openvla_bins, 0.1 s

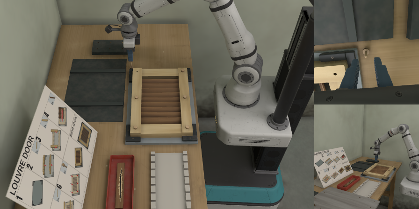R -118 -217 1663, 0 66 75, 0 -75 66, 26. Base. Camera 1175, 0 -66 -75

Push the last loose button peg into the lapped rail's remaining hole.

128 129 129 128 128 128 61 128 128 128
